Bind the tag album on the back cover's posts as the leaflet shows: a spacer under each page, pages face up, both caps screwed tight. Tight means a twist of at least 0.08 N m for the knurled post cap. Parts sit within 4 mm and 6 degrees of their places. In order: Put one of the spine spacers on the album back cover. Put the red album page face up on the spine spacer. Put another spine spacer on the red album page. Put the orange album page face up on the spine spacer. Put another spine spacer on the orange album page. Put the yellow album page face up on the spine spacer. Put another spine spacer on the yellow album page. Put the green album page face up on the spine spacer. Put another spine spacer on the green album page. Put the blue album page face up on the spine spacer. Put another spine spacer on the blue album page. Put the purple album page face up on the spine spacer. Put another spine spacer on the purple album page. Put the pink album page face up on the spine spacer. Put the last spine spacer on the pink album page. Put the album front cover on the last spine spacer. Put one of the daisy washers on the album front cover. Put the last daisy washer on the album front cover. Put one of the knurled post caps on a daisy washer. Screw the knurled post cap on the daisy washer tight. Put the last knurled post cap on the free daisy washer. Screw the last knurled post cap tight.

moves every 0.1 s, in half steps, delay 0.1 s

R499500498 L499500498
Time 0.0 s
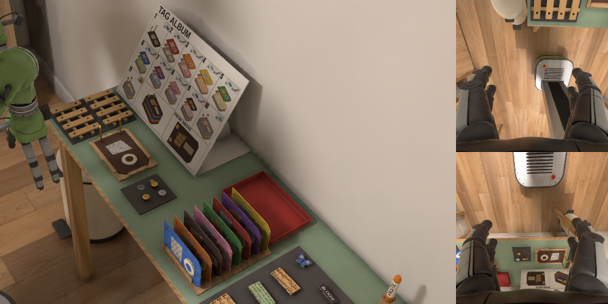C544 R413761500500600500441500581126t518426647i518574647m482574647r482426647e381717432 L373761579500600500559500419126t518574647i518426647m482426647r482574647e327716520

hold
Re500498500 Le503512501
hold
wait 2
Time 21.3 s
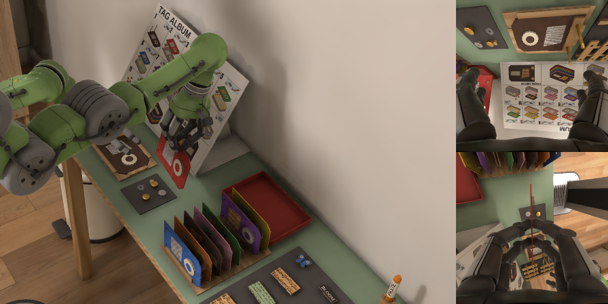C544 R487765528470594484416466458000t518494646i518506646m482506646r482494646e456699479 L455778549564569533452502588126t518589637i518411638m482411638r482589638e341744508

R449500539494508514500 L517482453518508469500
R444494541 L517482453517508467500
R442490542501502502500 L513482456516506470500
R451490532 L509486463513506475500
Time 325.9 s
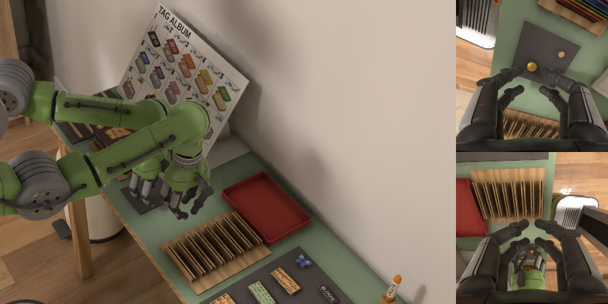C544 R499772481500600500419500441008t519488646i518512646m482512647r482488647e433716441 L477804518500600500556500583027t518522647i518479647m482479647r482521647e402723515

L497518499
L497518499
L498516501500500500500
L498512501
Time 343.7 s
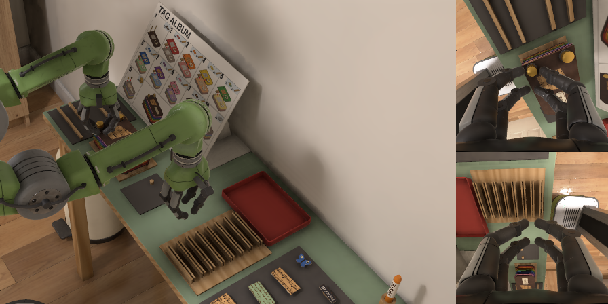C544 R498772482500600500419500441008t519488646i518512646m482512647r482488647e433716441 L439791564500600500598500522027t518521647i518478646m482484646r482517646e375736522

Li500503500r500503500
hold
L500500500500496500500r500501500
L503502501502476499500
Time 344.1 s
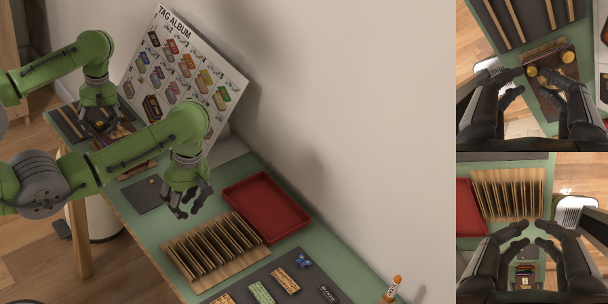C544 R498772482500600500419500441008t519488646i518512646m482512647r482488647e433716441 L439791564500600500597500523025t518521647i518480647m482480646r482519646e375736522

L505502503502448499500
L510502505500420500500
Re503498501 L511500509500400500500e516496510
L510498512500392500500
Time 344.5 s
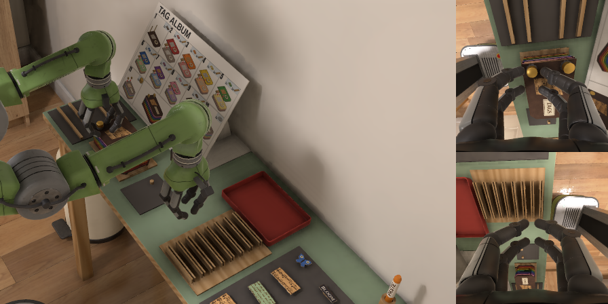C544 R498772482500600500419500441008t519488646i518512646m482512647r482488647e433716441 L441792565500600500577500564024t518521647i518480647m482480646r482520646e377734524

L506498513500390500500
L502498514502390499500
L500498515502390499500
L497498516500390500500
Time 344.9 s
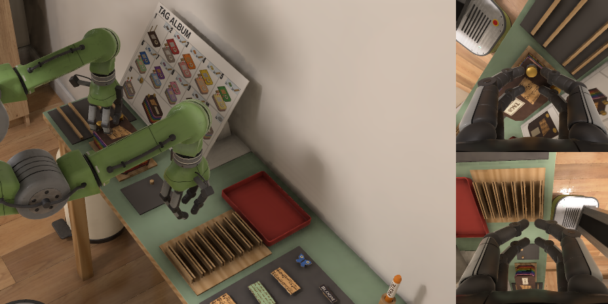C544 R499772482500600500419500441008t519488646i518512646m482512647r482488647e433716441 L443792569500600500493500600024t518521647i518480647m482480646r482520646e379732525

L492498515500392500500
L490500514500392500500
L489500512500390500500
L486498509502390499500
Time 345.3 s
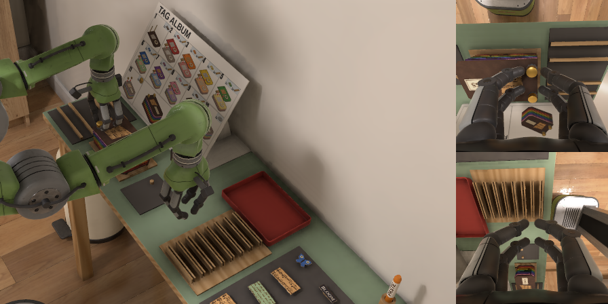C544 R499772482500600500419500441008t519488646i518512646m482512647r482488647e433716441 L441792572500600500428500570024t518521647i518480647m482480646r482520646e379729527

L483498505502390499500
Re503498501 L482498502500390500500e491496497
L481498500500390500500e490496495
Re503506501 L482500495500390500500e489490493
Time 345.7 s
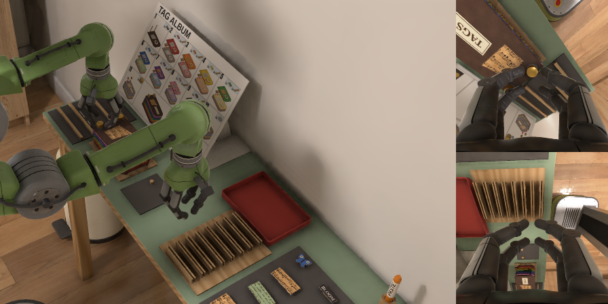C544 R498772482500600500419500441008t519488646i518512646m482512647r482488647e433715441 L437792573500600500402500482024t518521647i518480647m482480646r482520646e377727525

L485500492500390500500e489490491
L486500490500390500500
L488498487500392500500
L488498483500390500500
